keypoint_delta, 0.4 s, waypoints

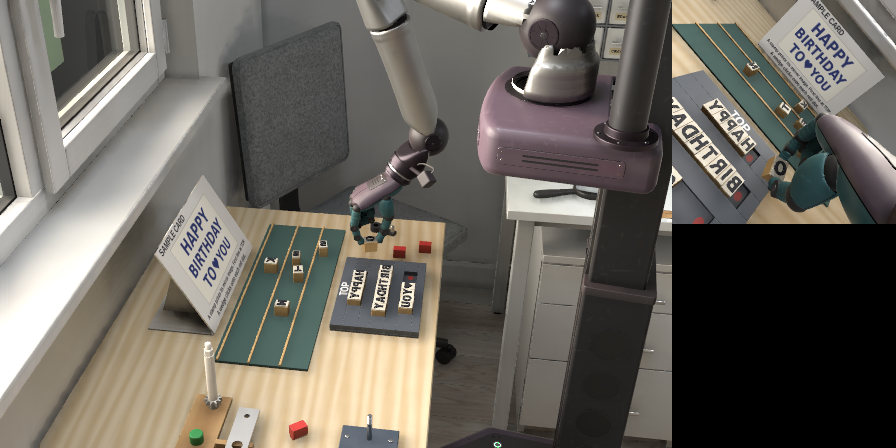R 67 910 1472, 0 100 0, -99 0 -16, 11, tips 15 28 124, 15 64 125, 7 45 62, -10 43 56, -22 42 50. Base. Camera 986, 0 51 86, 100 0 0

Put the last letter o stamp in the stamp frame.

R563503446488501491511501507t501514496i502487496m500500500r500500500l500500500 B500500500
